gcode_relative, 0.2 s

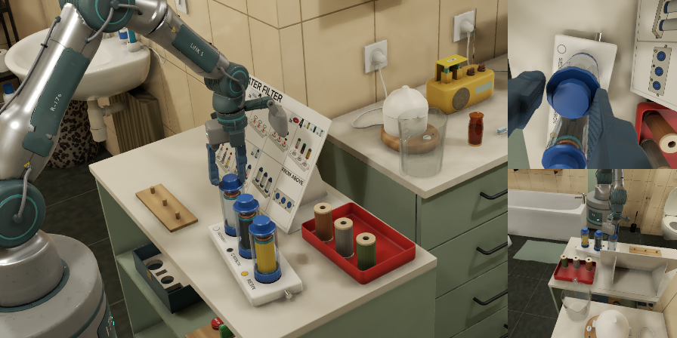R 483 330 961, 0 0 -100, 99 10 0, 48. Base. Camera 394 -1165 1838, 7 86 -50, 98 -14 -10

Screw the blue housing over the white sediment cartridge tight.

G91 G1 X-3.6 Y7.6 Z0.8 A-0.1 B0.1 C22.8 S47.7
